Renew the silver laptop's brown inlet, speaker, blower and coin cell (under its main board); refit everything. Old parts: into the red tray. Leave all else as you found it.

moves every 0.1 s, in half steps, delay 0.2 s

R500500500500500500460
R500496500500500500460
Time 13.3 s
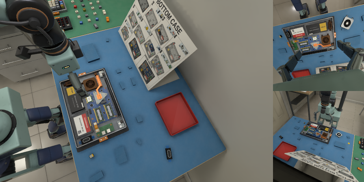C567 R457617309500600500455500589138e382519271

R500488500500500500460
R502476502500496502460
R505464505497490506460
R523472520492480511460
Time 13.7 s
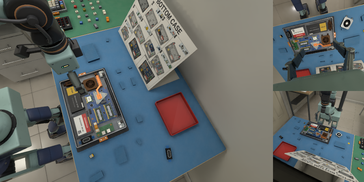C567 R457616309500600500455500589115e382519271

R546488540489470517460
R548532542485464520460
R534584526483462520460
R518614513481460519472
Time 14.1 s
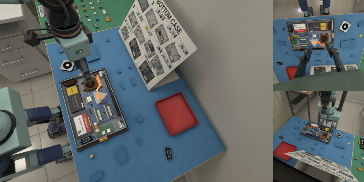C567 R464611314491599493440500580050e392521277

R511620508481460517500
R503606505484464514500
R502586500487472508500
R500556500491482503500
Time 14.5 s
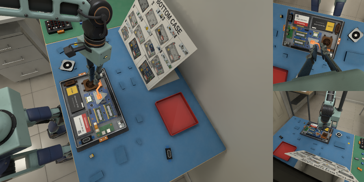C567 R467631317482596477422500562015e412530289

R500534500
R500518500500498500500
hold
hold
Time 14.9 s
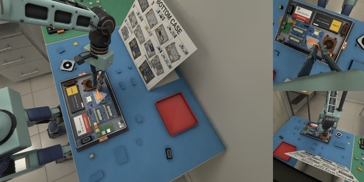C567 R468645317481593467413500550015e419535295

hold
hold
R502502500
R504506503
R504516503
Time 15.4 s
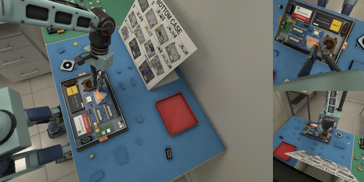C567 R468646317481593468413500550015e419535295

R502522500
R500518498
R500510500
hold
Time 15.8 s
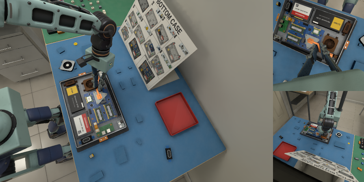C567 R468649317481593468413500550015e421537296

R500502500
hold
hold
R500500500500500500492
hold
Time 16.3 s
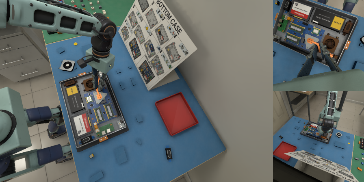C567 R468650317481593468413500550015e421537297

hold
hold
hold
R500500500500500500497
hold
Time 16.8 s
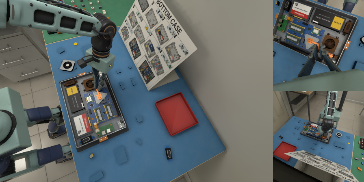C567 R468650317481593468413500550008e421537297

hold
R498494502
R498488502
R498482500
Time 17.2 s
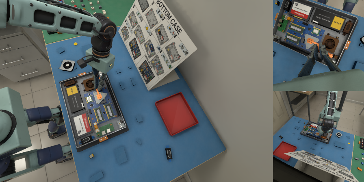C567 R468650317481593468413500550008e421537297

R502474498
R516466486500500498500
R537462469501500496500
R565472445503502492500
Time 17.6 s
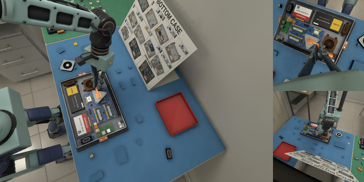C567 R468646317482593468413500550008e420536296

R586486428504502490500
R596494418504500490500
R600498416504498490500
R598500416504500488500
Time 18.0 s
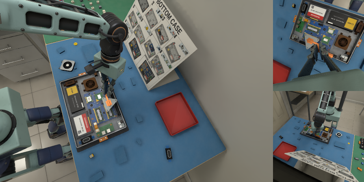C567 R484640304487594470414504550008e421535291

R600500418504500488500
R600500418504500488500
R600504418504500486500
R593518423504500486500
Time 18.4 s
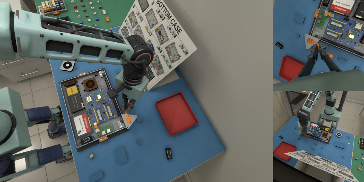C567 R505640286493596473414508550008e430539285

R583534432504498488500
R557548456502498490500
R525554480
R507542497
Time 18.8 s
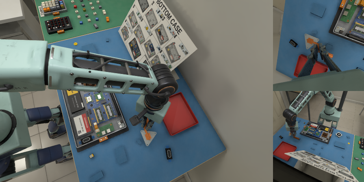C567 R524646270501597476415513551008e440547278

R502526500500500498500
R500512502
hold
hold
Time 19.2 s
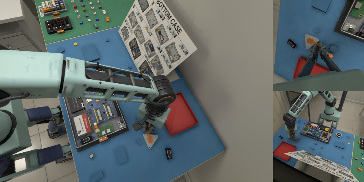C567 R526653268503597476415515551008e443551278

R500500502
hold
hold
R500502500
R500504500
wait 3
R500504500500500500505
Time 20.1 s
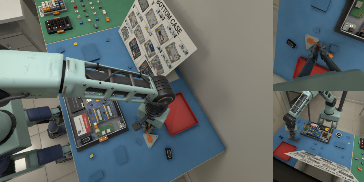C567 R526654269503597476415515550008e444551278

hold
hold
hold
R500496500
R500490500
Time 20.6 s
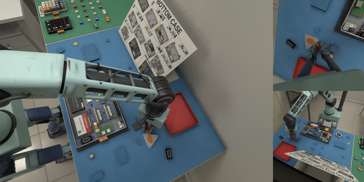C567 R526654269503597476415515550013e444551278

R500484500
R500482500
R500486500
R500492500
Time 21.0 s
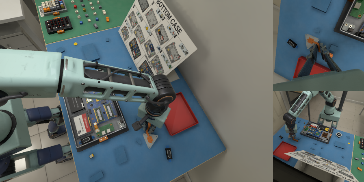C567 R526652269503597476415515550013e443550278

hold
hold
hold
R500488500500500500526
R496476499500498500500
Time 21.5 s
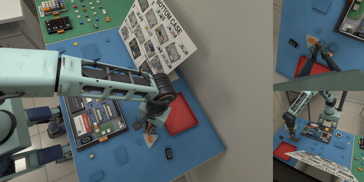C567 R526650269503597476415515550013e442550277

R484468500502490500500
R466468497506478501500
R438472494510460504500
R410480492514446504500
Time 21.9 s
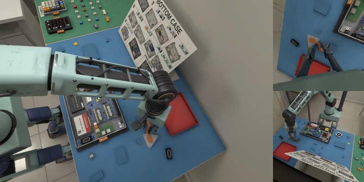C567 R525646269504597477413515548036e440547277

R390490491515440506500
R384496490515438510500
R388504493512436512500
R390510491512438514500
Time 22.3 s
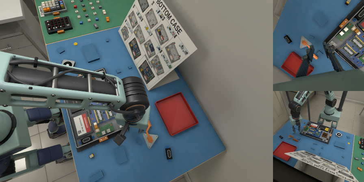C567 R506642267508599488401510514039e423532269

R412518492508450513500
R442526495504466511500
R468526497503482507500
R490520500
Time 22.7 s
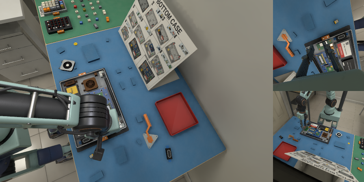C567 R484643265503600498404503471039e408525263

R500512500
R500504500500500502500
hold
hold
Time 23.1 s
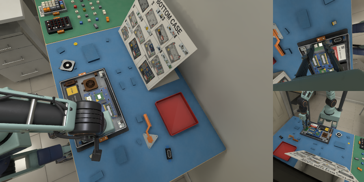C567 R480648265501600500407501463039e408526263

hold
R502504500
R504508501500498502500
R502514500
R500516502
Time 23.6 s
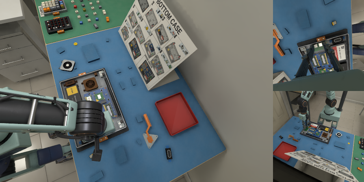C567 R480648265500600500407500463039e409526263

R500514500
R502510500
hold
hold
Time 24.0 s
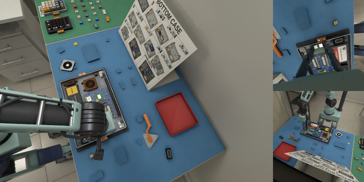C567 R480651265499600500407499462039e411527262

hold
R500500500500500500491
hold
hold
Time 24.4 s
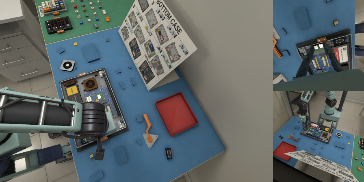C567 R480652266499600500407499462039e412527262

hold
hold
R500500500500500500494
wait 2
R498494500
R498486500
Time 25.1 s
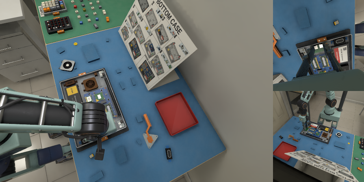C567 R480652266499600500407499462035e412527262

R498478500
R502474500
R515468510
R535464524
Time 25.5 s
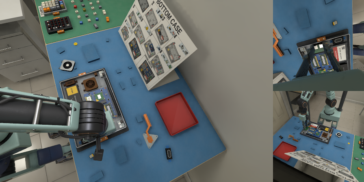C567 R480648265499600500407499462035e410526262

R560472544
R582486559
R593498567
R593506567
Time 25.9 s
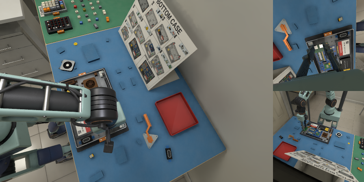C567 R490642272499600500407499462035e413527264

R585526562
R571544550
R546552529503502496500
R519548511
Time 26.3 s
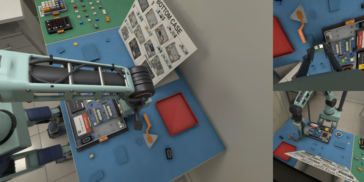C567 R509645286498600499408498462035e430538268

R504534501501500496500
R500522500
R500512500
hold
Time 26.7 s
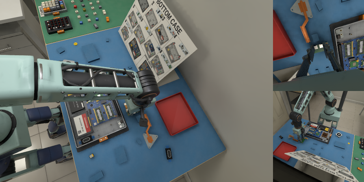C567 R513654289500600500407500463035e437544270

hold
R498502498500500500515
R498502498500500500504
R500500500
hold
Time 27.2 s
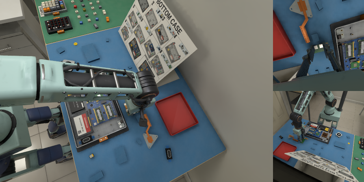C567 R513655289500600500407500463036e438544270

R500496500
R500490500
R500482500
R500478500
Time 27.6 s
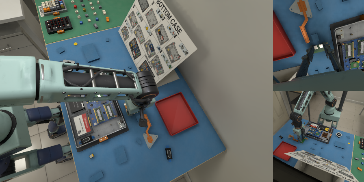C567 R513655289500600500407500463039e438544270

R500482500
hold
R500498500
hold
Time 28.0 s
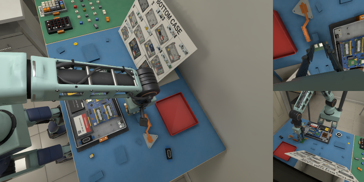C567 R513651289500600500407500463039e436543270

hold
R498490502500500500512
R494476501
R479468505
R456466511
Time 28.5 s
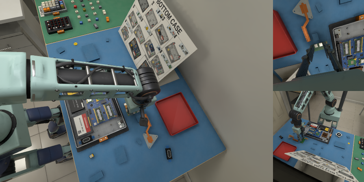C567 R513650289500600500407500463041e436542270

R422474520
R393484526
R380496530
R380504530
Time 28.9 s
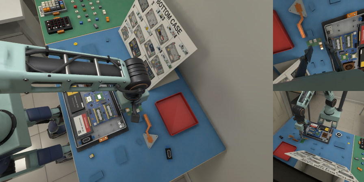C567 R503644291500600500407500463051e426535270

R397514524
R422520518
R460524510
R485522504
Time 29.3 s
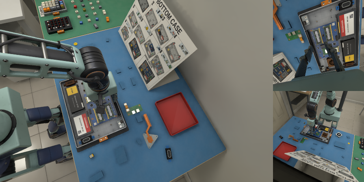C567 R478644297501600500407501463051e409526271

hold
R500504500
hold
hold
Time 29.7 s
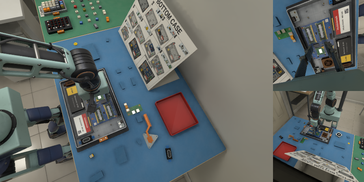C567 R472648299500600500407500463051e407525272

hold
R500512500
R500524500
R500522500
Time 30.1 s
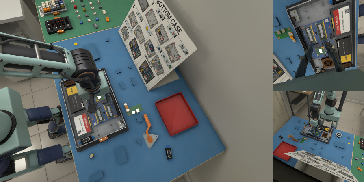C567 R473648299500600500407500463051e408525272

R498510500500498500500
hold
R500502500
hold
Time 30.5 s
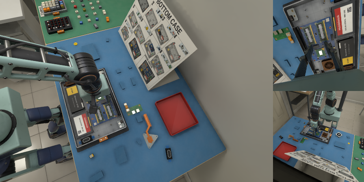C567 R472652298500600500407500462051e410526272

hold
R500502500500500500490
R500502500500500500490
R500502500500500500490
R500502500500500500490
R500502500500500500490
